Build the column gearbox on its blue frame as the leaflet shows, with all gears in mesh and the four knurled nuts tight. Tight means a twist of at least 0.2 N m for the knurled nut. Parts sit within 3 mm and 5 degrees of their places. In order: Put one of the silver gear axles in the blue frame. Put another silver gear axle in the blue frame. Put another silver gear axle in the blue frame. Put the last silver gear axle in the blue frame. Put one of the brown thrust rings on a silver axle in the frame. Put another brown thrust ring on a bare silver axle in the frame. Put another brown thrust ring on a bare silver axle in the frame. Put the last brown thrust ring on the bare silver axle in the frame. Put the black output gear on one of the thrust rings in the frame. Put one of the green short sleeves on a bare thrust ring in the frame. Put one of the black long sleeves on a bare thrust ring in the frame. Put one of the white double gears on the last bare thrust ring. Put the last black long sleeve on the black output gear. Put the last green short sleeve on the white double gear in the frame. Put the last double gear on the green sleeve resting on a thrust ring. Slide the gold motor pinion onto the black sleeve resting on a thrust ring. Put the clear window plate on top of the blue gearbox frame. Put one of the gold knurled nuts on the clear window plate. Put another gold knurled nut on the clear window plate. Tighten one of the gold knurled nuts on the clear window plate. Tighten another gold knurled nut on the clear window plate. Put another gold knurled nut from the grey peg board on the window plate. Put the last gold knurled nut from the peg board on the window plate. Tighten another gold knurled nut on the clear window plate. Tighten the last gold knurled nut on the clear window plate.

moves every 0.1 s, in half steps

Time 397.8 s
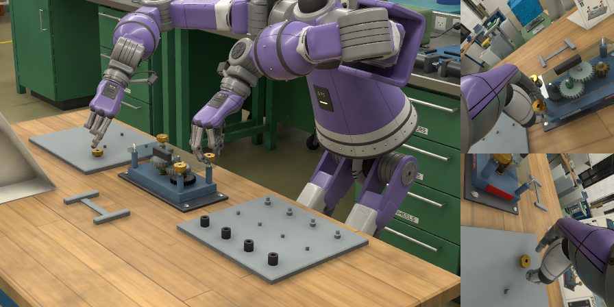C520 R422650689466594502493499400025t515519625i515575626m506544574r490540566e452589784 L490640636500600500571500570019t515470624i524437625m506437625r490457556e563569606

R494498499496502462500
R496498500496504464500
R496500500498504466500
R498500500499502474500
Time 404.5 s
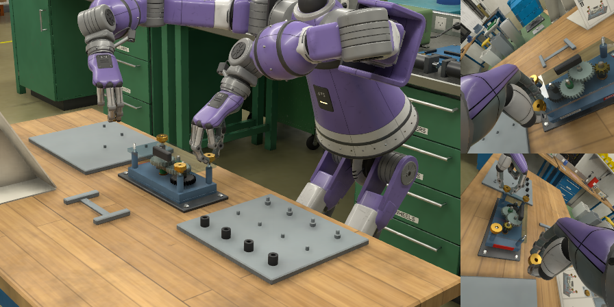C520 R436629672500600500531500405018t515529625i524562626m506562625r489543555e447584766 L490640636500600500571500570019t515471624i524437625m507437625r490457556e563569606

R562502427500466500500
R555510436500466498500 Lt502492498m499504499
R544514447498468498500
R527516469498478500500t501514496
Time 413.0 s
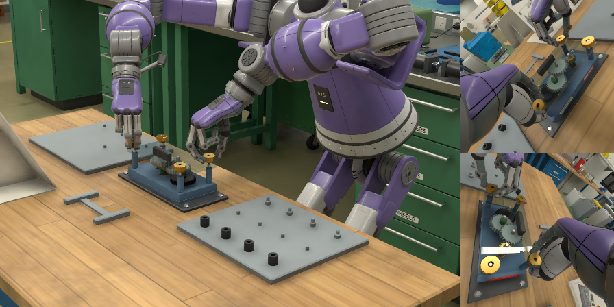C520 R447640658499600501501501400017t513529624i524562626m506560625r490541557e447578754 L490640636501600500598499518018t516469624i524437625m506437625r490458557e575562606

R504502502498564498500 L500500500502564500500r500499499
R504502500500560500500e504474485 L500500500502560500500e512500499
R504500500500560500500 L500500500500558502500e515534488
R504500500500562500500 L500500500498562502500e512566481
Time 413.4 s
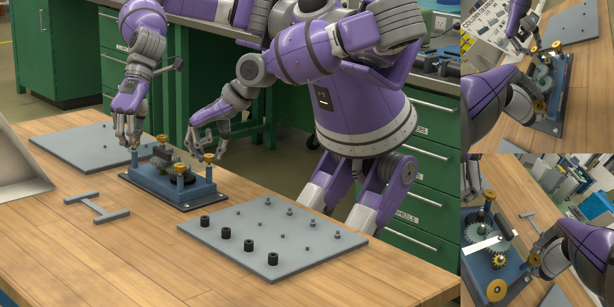C520 R447640658500600501457500410017t513529624i524562626m506560624r490542556e448572752 L490640636500600500596500473018t515470624i524437625m506437625r490457556e578564605

R506502497500568500500 L498500500500570500500e504588477
R506500497500574500500 L498500500500576500500e490592485
R504502496500580500500 L500500500500580500500t500482494r500499499e473586493
R504500496500598500500 L500500500500598500500
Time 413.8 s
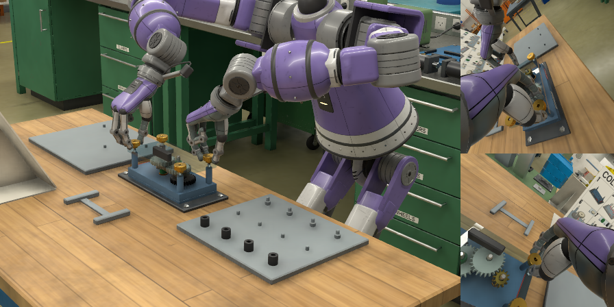C520 R447640658501600500417501445017t513529624i524562626m506560624r490542556e449571743 L490640636500600499569499428018t516470624i524437625m506438625r490457556e576582601

R504500496500606502500e524496403 L500500500502606500500
R504500496500590502500 L500500500502590500500
R504500496500570502500t505513497i499492498m500496499r500501500 L500500502500570500500t499488497i499505499m500505498
R504500496500544500500t501503500i500498500m500499500r500501500 L500500502498546500500t500497500i500501500m500501500
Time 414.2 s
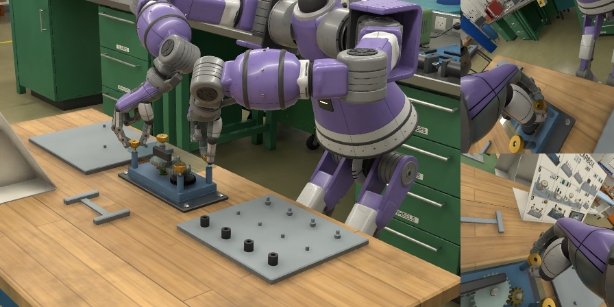C520 R447640658500600500400500502017t513529624i524562626m506560624r490542556e453571727 L490640636500600501516501401018t516470624i524437625m506437625r490456555e562588604

Rt500499500i500501500m500501500r500499500 L500500502498520500500t500501500i500499500m500499500
R502500496500482500500t500498500i499501500r500499500e499492508 L500500500498482498500t500501500i500498500m500498500
R502502496500448500500i499502499m500501499 L500502500498446498500t500501500i500497500m500498500
R502500498500414500500t501498500i500502500m500502500 L502502500498414498500t500501500i500497500m500497500e570482482
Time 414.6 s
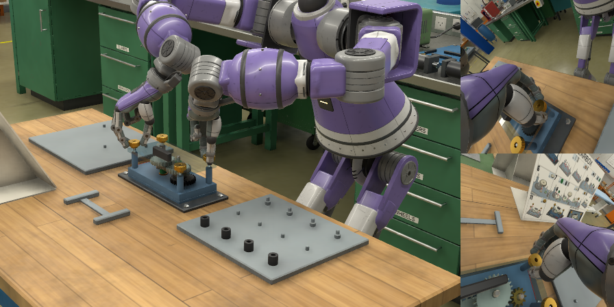C520 R447640658500600501400500498022t512527624i524564626m506563625r490542556e453571728 L490640636500600500520500402023t515473625i524435625m506435625r490456555e564588604

R502500500500394500500t502494500i500509500m500507500r500500502 L502500500500396500500t500505499i500495500m500494500r500501503
R500500502500400500500t502495500i500507500m500507500r500499505e479502587 L500498500500400502500r500503506e575464488
R500502502500410498500t502498500r500500507 L502500500500410502500t500503500r500503507
R500498500498416498500i500500499r500499506 L502498500500416502500t500501500r500502507
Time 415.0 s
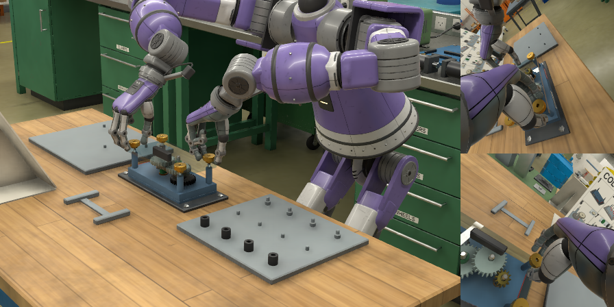C520 R448640658500600501422501438033t514522624i524571626m506570625r490541559e448571745 L490640636501600499575499434032t515477624i524430625m506430625r490459559e578581601

R498498500498422498500r500499505e497496549 L500498502502422502500e522468500
R498502502500424498500 L500500502502424500500r500500503e508484499
R498500500500424498500m500499500r500500502 L500500502500424500500
R498498500498428498500 L500500500500428500500r500500501
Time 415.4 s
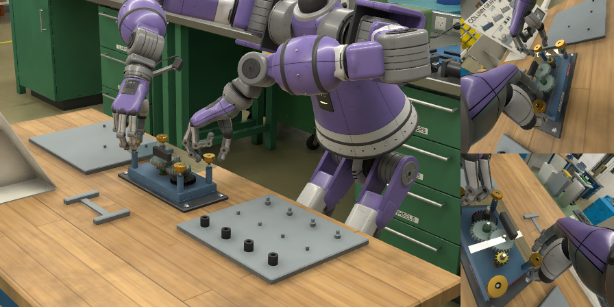C520 R448640658500600501475501403033t514523624i524570625m506571625r490540565e448571753 L491640636501600500600499492032t515477624i524430625m506429625r490460565e581577601

R498498498498430498500 L498500500500428502500
R498500500500430500500 L498500500500428500500
R500500500500424500500 L498500500500424500500
R500500500500416500500 L498500500500418500500
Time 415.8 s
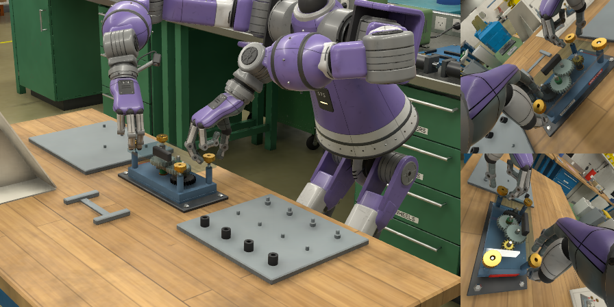C520 R448640658499600501528501404032t514523624i524570625m506570625r490540566e447580752 L490640636500600500590500544032t515477624i524430625m506429625r490460566e573578602

R500502498500408500500 L500502500500408498500e414496520
R498502498500398500500 L500502500500398498500
R500502498500386500500 L500502500500386498500e394496540
R500500498500384500500 L498502500500384498500e395466554
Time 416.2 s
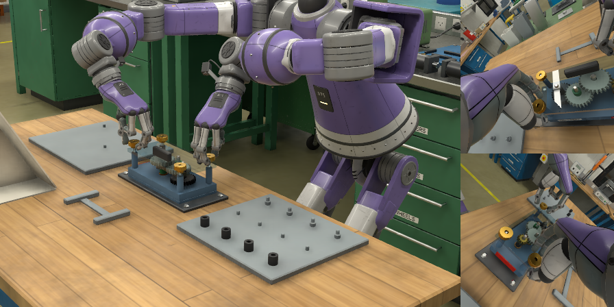C520 R447640658500600499586500448032t514523624i524570625m506570625r490540566e448588736 L490640636499600501536499593032t515477624i524430625m506429625r490460566e554578608

R502500498502388500500 L500500502500388496500e406434565
R502502502502410502500 L502498502498408496500e432432560
R502498500502432504500t500504500i500496500m500497500 L500496500498432498500t500497500i500504500m500504500e455450547
R498498500502456504500t501505500i500495500m500496500 L500498500500456498500t500496500i500505500m500505500
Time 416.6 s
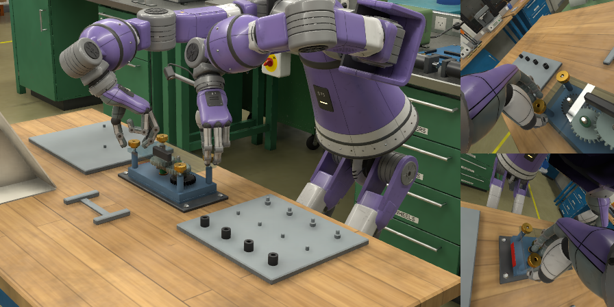C520 R448640658501600499599499514031t515524624i524570625m506570625r490540566e457588714 L490640636500600500469500595032t515477624i524431625m506430625r490460566e539566619

R498498500502474502500m500496500 L500500500500476498500t500496500i500505500m500505500
R498500500t500504500i500495500m500496500 L500502500500490500500t500496500i499506500m500505500
Rt500504500i500495500m500496500 Lt500497500i500505500m500505500
Rt500499500i500495500m500496500 Lt500496500i500506500m500505500
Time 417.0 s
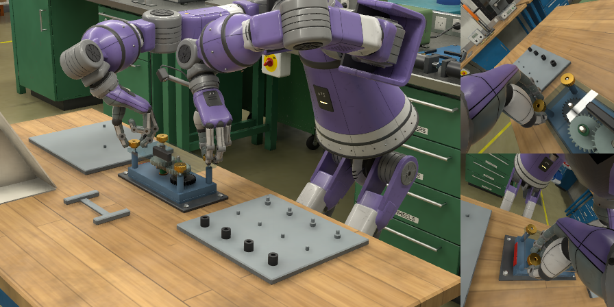C520 R448640658501600499597499525022t515528625i524564626m506564625r490540566e460588710 L490640636500600500458500591021t515472624i524436626m506436626r490460566e537566621

R500500500500500502500i499500500m500496501 Lt500499500i500502499m500501499
Rm500496500 Lt500492498i499505498m500504498r500500499
Rm500495500 Lt501484495i498508497m500507496r500500497
Rt500506499i500495499m500498499 Lt501482494i498510497m500508496
